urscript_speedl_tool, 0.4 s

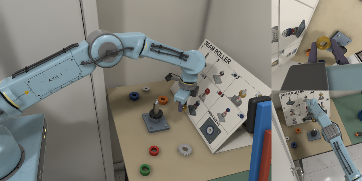R 200 573 684, 0 100 0, -54 0 -84, 34. Base. Camera 668, 0 60 80, 100 0 0

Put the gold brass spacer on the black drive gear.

speedl(in_tool([-0.017, 0.011, -0.045, 0.00, 0.00, -0.29]), a=5)
rq_move(255)
set_base([0.000, 0.000, 0.000])
